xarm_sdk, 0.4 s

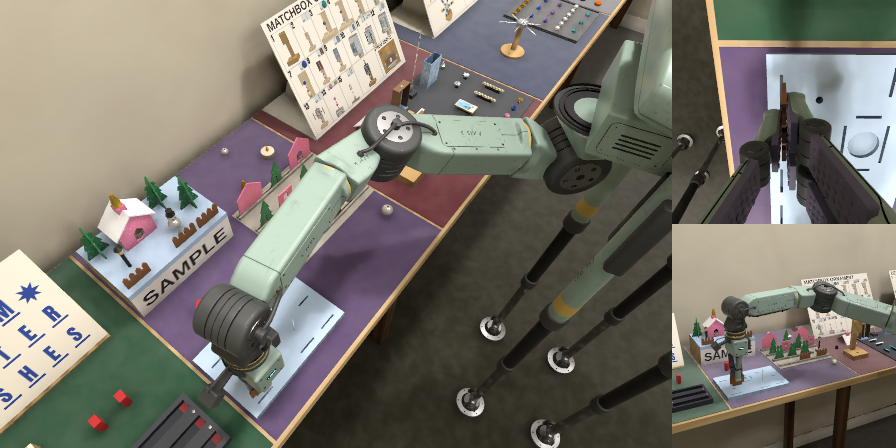R 552 566 81, 0 -1 -100, 98 -20 0, 2. Base. Camera 350 707 827, 25 -52 -82, -90 -44 0
arm.set_servo_cartesian([552.2, 565.8, 80.7, -179.8, 0.4, 78.4])
arm.set_gripper_position(17)
base.move(0.0, 0.0, 0.0)

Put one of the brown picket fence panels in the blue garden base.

arm.set_servo_cartesian([552.0, 569.7, 60.5, -179.9, -0.1, 78.4])
arm.set_gripper_position(2)
base.move(0.0, -0.1, 0.0)
